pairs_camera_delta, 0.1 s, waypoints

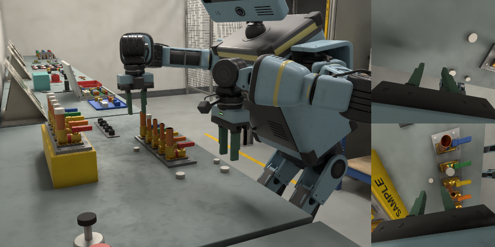R -162 -44 1252, 2 97 25, 91 -12 39, 36. L 112 76 974, 1 97 25, -42 -22 88, 44. Base. Camera 408, -1 -97 -25

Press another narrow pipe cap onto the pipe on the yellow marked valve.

R: position x=-2 y=+3 z=-1 rotation rx=+0.0 ry=+5.3 rz=+1.4 | L: position x=+0 y=+0 z=+0 rotation rx=-0.3 ry=+0.3 rz=-0.2 | base forward=+0 left=+0 turn_left=+0.0
